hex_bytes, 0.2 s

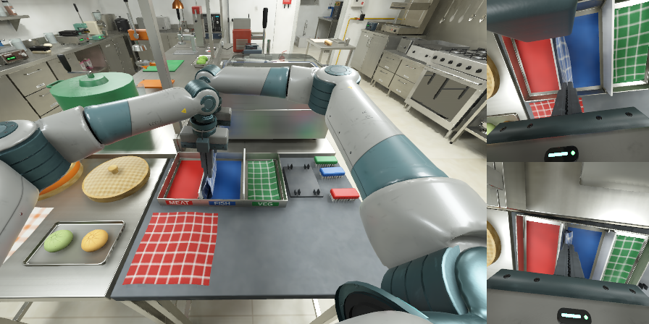R -115 441 578, -6 100 0, 100 6 -2, 2. L -117 442 446, -6 100 0, 100 6 -2, 2. Base. Camera 545, 0 66 75, 100 0 0

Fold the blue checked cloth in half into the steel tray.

7FD8998748517FF804FFF80088D8628517FE7FFFFF800800800
